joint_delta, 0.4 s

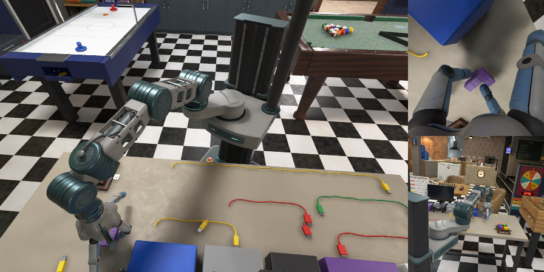R joints 38 -43 62 46 0 71 64, 722 -53 42, 1 0 -100, 52 -85 0, 33, tips 0 -26 158, 124 0 139, 0 25 158, -124 0 138. Torso joints 559. Base. Camera 748 293 695, -59 -37 -72, -54 84 1

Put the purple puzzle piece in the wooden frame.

R500500500500500500500487t500509500m500493500r501500501 B500500500
